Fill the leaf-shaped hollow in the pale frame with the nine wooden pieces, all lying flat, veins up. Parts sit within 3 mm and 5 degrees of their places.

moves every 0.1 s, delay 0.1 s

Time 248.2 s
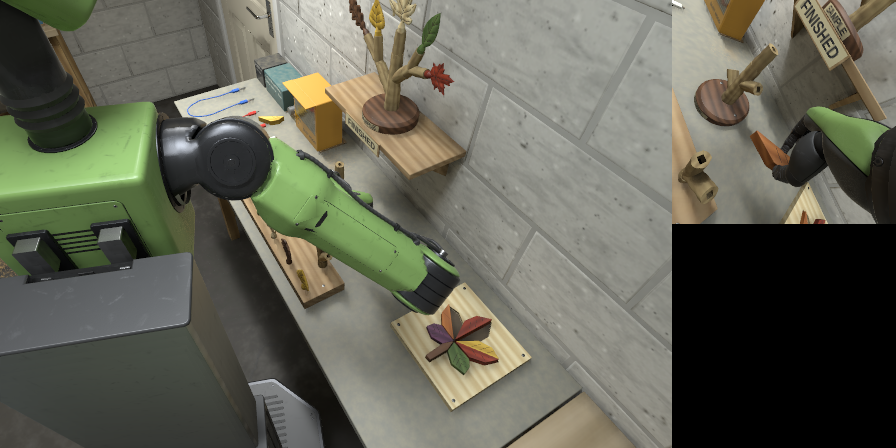C550 R514702414522596484552502585010t515529624i515565625m507545563r489543556e533643341

R520519499497484497500
R519518499497484498500
R519518499497484499500
R518517498497485499500
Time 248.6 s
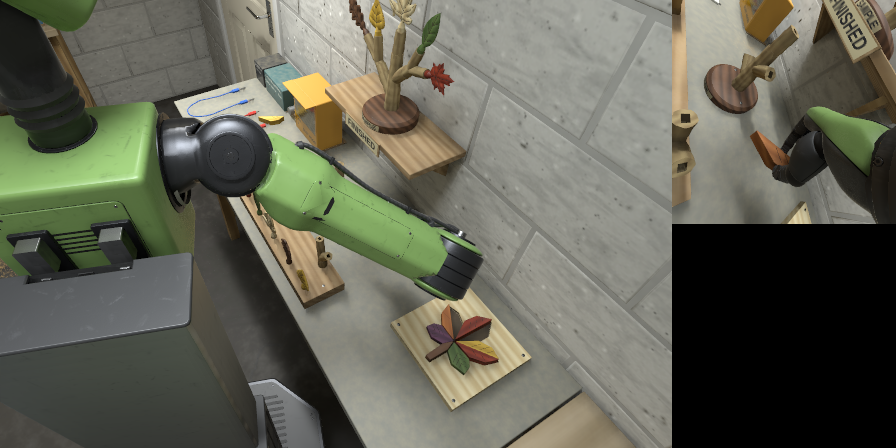C550 R523710413529595486531505595010t515529624i515565625m507545563r489543556e540633341

R518516498497485500500
R517515498497485500500
R517513498497485501500
R518512498498486501500
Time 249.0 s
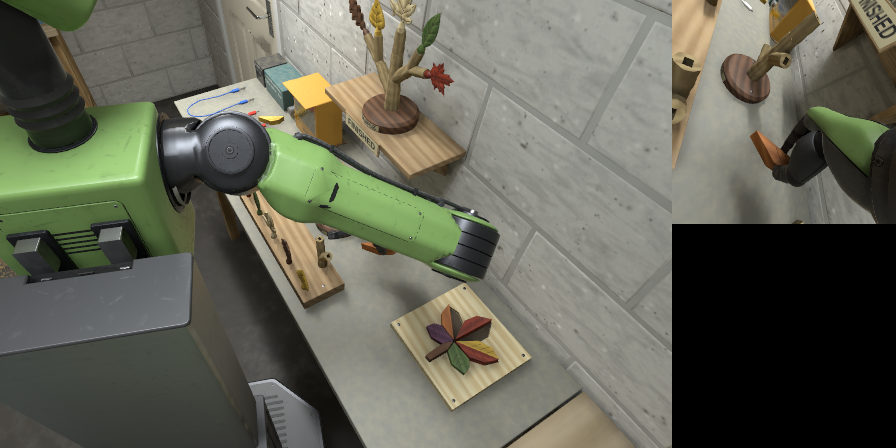C550 R530717412532594488510509599010t515529624i515565625m507545563r489543556e544625343

R518511498497486501500
R518510498497487501500
R517508497498487502500
R517508496498487503500
